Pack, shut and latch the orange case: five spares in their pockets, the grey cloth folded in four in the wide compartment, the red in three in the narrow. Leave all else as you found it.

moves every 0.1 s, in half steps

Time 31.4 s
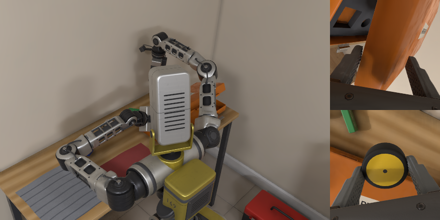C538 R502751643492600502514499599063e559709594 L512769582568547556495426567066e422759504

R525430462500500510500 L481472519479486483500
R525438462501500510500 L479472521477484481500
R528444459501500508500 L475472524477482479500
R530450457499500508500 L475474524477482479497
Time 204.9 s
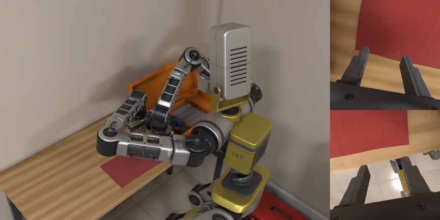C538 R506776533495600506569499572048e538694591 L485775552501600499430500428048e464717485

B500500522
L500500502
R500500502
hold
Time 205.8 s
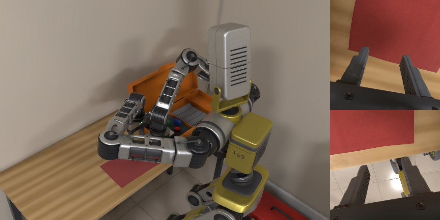C538 R504777532495600506567499574048e535695590 L484777551501600499433500426048e466718482

R479528505498508500500 L486530512500508498500
R479532505500508500500 L486532512500508500500
R482532505500506500500 L487534510500506502500
R486534504500504502500e490528500 L489534508500506502500
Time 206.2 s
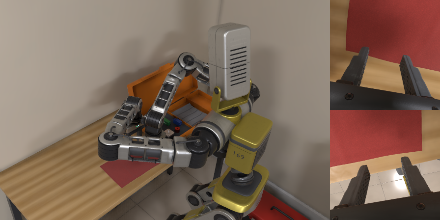C538 R500783533495600505571500570048e533699589 L481783553501600499429500429048e465722484

R489534506500504502500e489538508 L491534507500504500500
R491536505e488546512 L491534507
R491536505500502500500e490548512 L493536505
R494534503 L494534503500502500500
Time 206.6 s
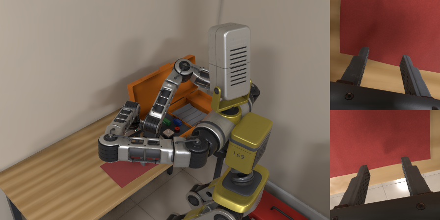C538 R498791534495600506573500569048e530709591 L479791555501600498428500431048e465726485

R498528502e495532507 L496530501
R500522500 L500522502
R500520500e497526505 L500518502
R500516500 L500514500
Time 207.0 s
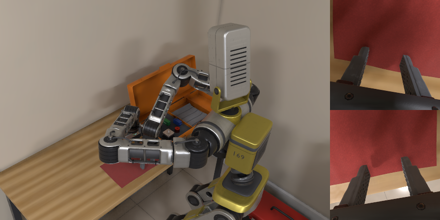C538 R497797535495600506573500568048e529715592 L479797555501600498427500432048e465728486

R500510500 L500512498
R500506500
hold
hold
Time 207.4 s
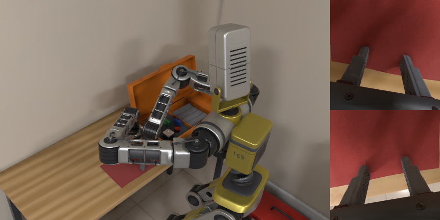C538 R497799535495600506573500568048e529716592 L479799555501600498427500432048e465729486

hold
L500500502
R500502500 L500504502
R500506500 L500506500
R500506500 L500508498
R500506500 L500508500
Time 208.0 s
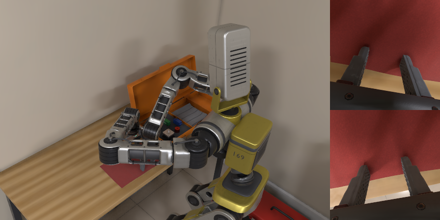C538 R497799535495600506573500569048e529717592 L479799555501600498427500432048e465730486

R500506500 L500506500
R500506500500500500492 L500506500500500500492
hold
R500506502
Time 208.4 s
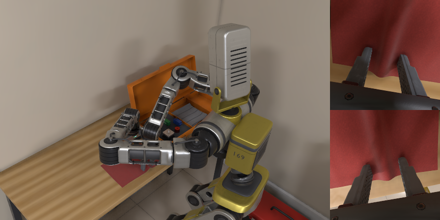C538 R497800535494600506573500568040e529717592 L479800555501600499427500432040e465730486

hold
hold
L500508500
hold
L500506498
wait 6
L500508500
hold
hold
L500506498
hold
hold
hold
hold
L500508500
hold
hold
L500506498
hold
hold
hold
L500508500
hold
hold
hold
L500506498
hold
hold
hold
L500508500
hold
hold
hold
L500506498
R500508502
hold
R500506502
L500508500
hold
hold
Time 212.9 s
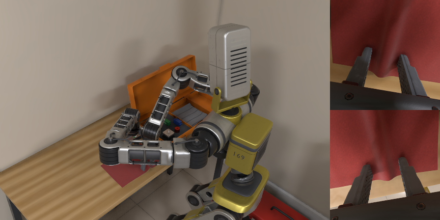C538 R497800535494600506573500568040e529717592 L479800555501600499427500432040e465730486

hold
L500506498
R500506502500500500492 L500506498500500500492
hold
L500508500
hold
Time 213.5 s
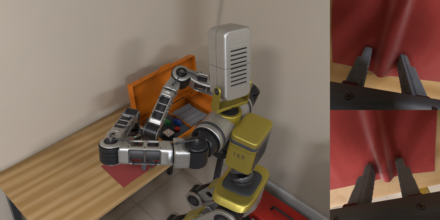C538 R497800535494600505573500568032e529717592 L479800555501600499427500432032e465730486

hold
L500506498
hold
hold
L500508498
hold
hold
R500508500
hold
R500506500 L500506498
hold
L500508498
hold
hold
hold
L500506498
hold
L500508498
hold
hold
hold
L500506498
hold
L500508498
hold
hold
hold
hold
L500506498
hold
L500508498
hold
hold
hold
L500506498
hold
L500508498
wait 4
L500506498
hold
L500508498
hold
hold
R500508500500500500491 L500506498498500498492
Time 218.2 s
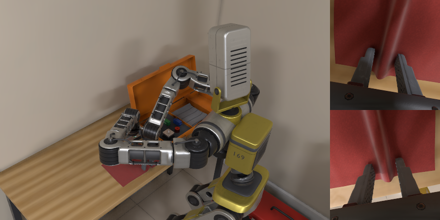C538 R497800535494600506573500568032e529717592 L479800555501600499427500432032e465730486

hold
R500506500 L500508498
hold
R500506500500500498492 L500508498500498500492
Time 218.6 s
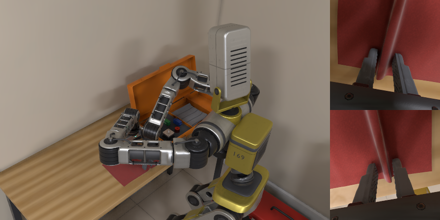C538 R497800535494600506573500568015e529717592 L479800555501600499427500432016e465730486

hold
hold
hold
R500506502500500500494 L500506498498500498493
hold
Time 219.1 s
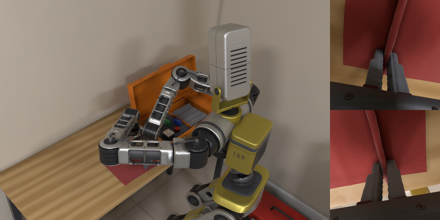C538 R497800535495600505573500568009e529717592 L479800555501600499427500431008e465730486

R500506502500500500497 L500508500
L500508500500500500500
R500506502502500500500 L500508498500500500495
hold
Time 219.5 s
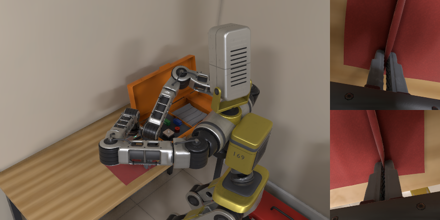C538 R497800535495600505573500568003e529717592 L479800555501600499427500431006e465730486

L500506498
hold
L500508498
hold
hold
hold
hold
hold
hold
L500506498
hold
hold
L500508498
hold
hold
hold
hold
hold
hold
hold
L500506498
hold
hold
L500508498
hold
hold
hold
hold
hold
hold
L500506498
hold
L500508498
hold
hold
hold
hold
hold
hold
L500506498
hold
hold
L500508498
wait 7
R500500500500502500500 L500498498498502498500
R500492500 L500488498498504498500
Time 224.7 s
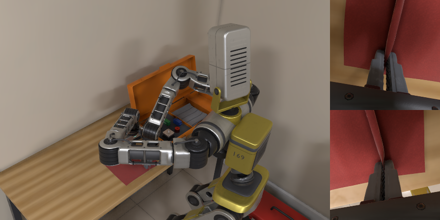C538 R497800535495600506573500568003e529717592 L479800555502600498427500432006e465730486

R500476500500502500495 L500474500
R502462500 L500462500
R500454500 L500452500
R500448498 L500448498
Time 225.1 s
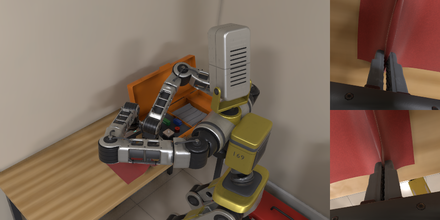C538 R497791535495600506574500567003e530713593 L479791555502600498426500433006e465727485

R500444500e506466501 L498444500
R502442502 L498444500
R503442504500498500500 L500442502500498500500
R503442504500496498500 L500442502500496500500e502468500
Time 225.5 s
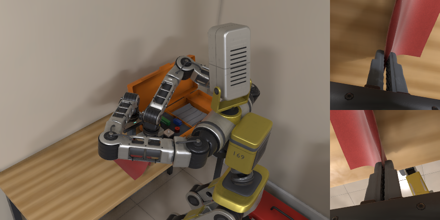C538 R498778535495600506573500568003e532706594 L478778555501600498427500432006e465721485

R505444505502496498500 L501442504500496500500
R505444507502494500500 L503442506500494500500
R507444507500494500500 L503444506500494500500
R507444509500494500500 L503444508500494500500
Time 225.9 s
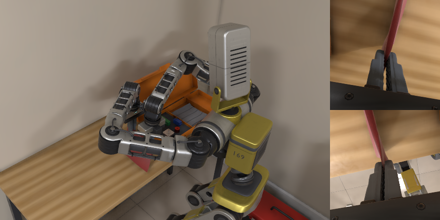C538 R499765537495600506570500571003e534701597 L479765556502600499430500429006e466715485

R510446513500494500500 L505446509500494500500
R513446516500492500500 L508446511500492500500
R515448522500492500500e520472523 L510448515500492500500e507468517
R518450524500492500500 L513450516500492500500
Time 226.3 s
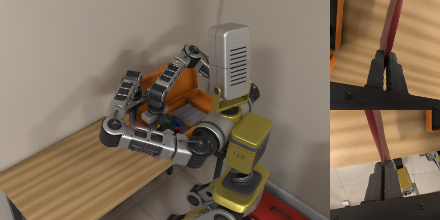C538 R502754541494600506566500575003e538695601 L481754559502600499434500425006e467709488

R518458524500492498500 L515458516500492500500
R515468522500492498500 L513466516500492500500
R513474516500494500500 L508476513
R510482511500496500500 L507484509500496500500
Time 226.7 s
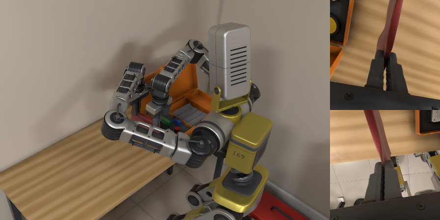C538 R505747545494600505563500578003e541692606 L483747562501600499437500422006e468705492

R505492505 L505490503
L500496502
R500500500
hold
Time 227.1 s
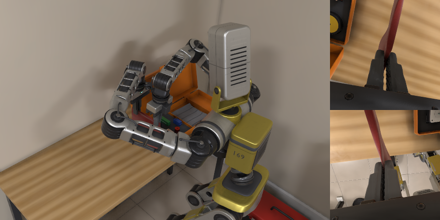C538 R505746545494600505562500579003e542691607 L484746562502600499438500421006e469704493

hold
R500500500
hold
hold
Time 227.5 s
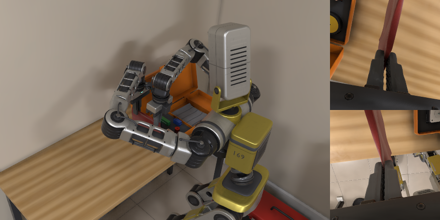C538 R505746545494600505562500578003e542691607 L484746562501600499438500421006e469704493

hold
hold
hold
hold
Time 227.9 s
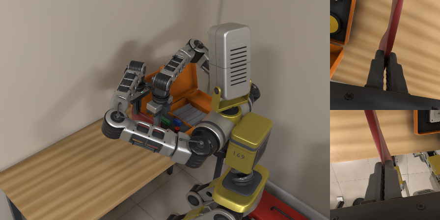C538 R505746545494600505562500578003e542691607 L484746562501600499438500421006e469704493

hold
hold
hold
hold
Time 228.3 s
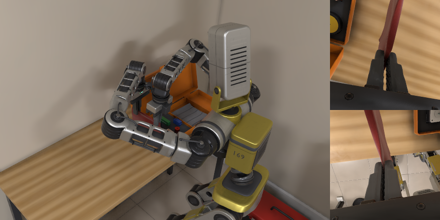C538 R505746545494600505562500578003e542691607 L484746562501600499438500421006e469704493

hold
hold
hold
hold
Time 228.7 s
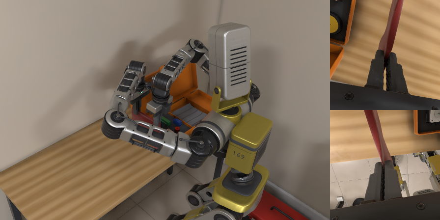C538 R505746545494600505562500578003e542691607 L484746562501600499438500421006e469704493

B500500496
B500500488
B500500477
B500500466
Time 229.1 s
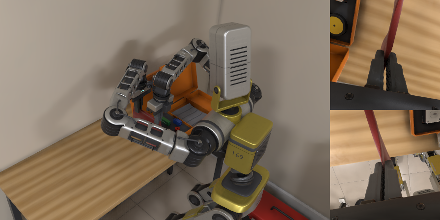C538 R507746549495600505566500575003e545691608 L486746567501600499434500425006e468704497

R500500502 B500500455
L500500502 B500500446
B500500439
B500500433
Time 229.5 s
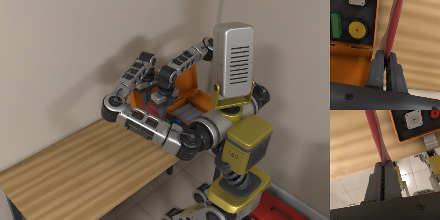C538 R512746561495600506577500563003e558691613 L494746583501600498423500437006e465704516

B500500427
L502500502 B500500423
B500500422
R502500500 B500500422
